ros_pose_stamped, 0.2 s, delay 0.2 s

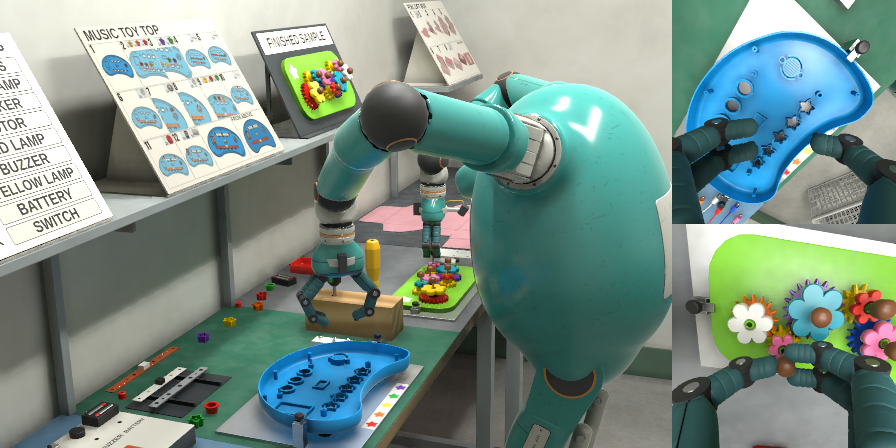R 336 -250 63, 0 0 -100, -25 97 0, 5, tips 0 -13 130, 12 8 130, -12 10 129. L 278 361 123, 0 0 -100, -78 -63 0, 44, tips 0 31 129, 12 -30 130, -12 -30 131. Base. Camera -385 1658 677, 44 -86 -25, -89 -45 -3
right_pose: {position: {x: 0.3356, y: -0.2503, z: 0.0628}, orientation: {x: -0.127, y: 0.992, z: 0.002, w: 0.000}}
right_gripper: {position: 0.0051}
right_thumb: {thumb_x: 0.0000, thumb_y: -0.0132, thumb_z: 0.1297}
right_index: {index_x: 0.0115, index_y: 0.0084, index_z: 0.1305}
right_middle: {middle_x: -0.0115, middle_y: 0.0095, middle_z: 0.1293}
left_pose: {position: {x: 0.2777, y: 0.3607, z: 0.1228}, orientation: {x: -0.903, y: 0.430, z: 0.001, w: 0.000}}
left_gripper: {position: 0.0439}
left_thumb: {thumb_x: 0.0000, thumb_y: 0.0312, thumb_z: 0.1293}
left_index: {index_x: 0.0115, index_y: -0.0297, index_z: 0.1304}
left_middle: {middle_x: -0.0115, middle_y: -0.0298, middle_z: 0.1306}
base: {forward: 0.0000, left: 0.0000, turn_left: 0.000}

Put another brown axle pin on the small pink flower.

right_pose: {position: {x: 0.3343, y: -0.2527, z: 0.0589}, orientation: {x: -0.127, y: 0.992, z: 0.002, w: 0.000}}
right_gripper: {position: 0.0000}
right_thumb: {thumb_x: 0.0000, thumb_y: -0.0112, thumb_z: 0.1287}
right_index: {index_x: 0.0115, index_y: 0.0065, index_z: 0.1293}
right_middle: {middle_x: -0.0115, middle_y: 0.0075, middle_z: 0.1293}
left_pose: {position: {x: 0.2773, y: 0.3604, z: 0.1227}, orientation: {x: -0.903, y: 0.430, z: 0.001, w: 0.000}}
left_gripper: {position: 0.0436}
left_thumb: {thumb_x: 0.0000, thumb_y: 0.0304, thumb_z: 0.1293}
left_index: {index_x: 0.0115, index_y: -0.0291, index_z: 0.1303}
left_middle: {middle_x: -0.0115, middle_y: -0.0290, middle_z: 0.1305}
